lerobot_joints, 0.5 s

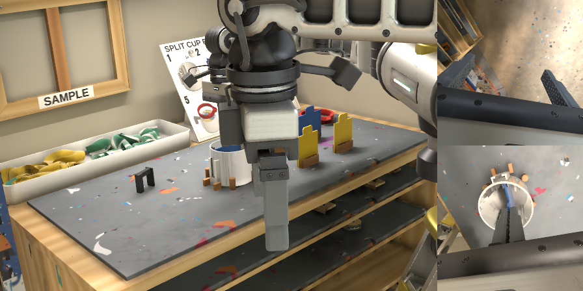R joints 89 80 -83 112 -85 92 -5, 378 -363 979, 2 8 -100, 59 -80 -5, 2. L joints -17 122 33 111 123 -91 35, 358 317 1119, 0 0 -100, 0 100 0, 110. Torso joints 404. Base. Camera 410 838 1377, -1 -94 -33, -100 3 -7
{"right_j1.pos": 89.1, "right_j2.pos": 80.4, "right_j3.pos": -83.4, "right_j4.pos": 111.9, "right_j5.pos": -84.7, "right_j6.pos": 92.1, "right_j7.pos": -4.7, "right_grip.pos": 2, "left_j1.pos": -16.5, "left_j2.pos": 121.8, "left_j3.pos": 33.5, "left_j4.pos": 111.0, "left_j5.pos": 123.2, "left_j6.pos": -90.9, "left_j7.pos": 35.3, "left_grip.pos": 100, "t1.pos": 403.8, "forward.pos": 0.0, "left.pos": 0.0, "turn_left.pos": 0.0}

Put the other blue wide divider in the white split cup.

{"right_j1.pos": 90.2, "right_j2.pos": 80.5, "right_j3.pos": -82.3, "right_j4.pos": 111.8, "right_j5.pos": -83.7, "right_j6.pos": 93.9, "right_j7.pos": -4.6, "right_grip.pos": 15, "left_j1.pos": -16.5, "left_j2.pos": 121.8, "left_j3.pos": 33.5, "left_j4.pos": 111.0, "left_j5.pos": 123.2, "left_j6.pos": -90.9, "left_j7.pos": 35.3, "left_grip.pos": 100, "t1.pos": 403.8, "forward.pos": -0.2, "left.pos": 0.0, "turn_left.pos": 0.0}
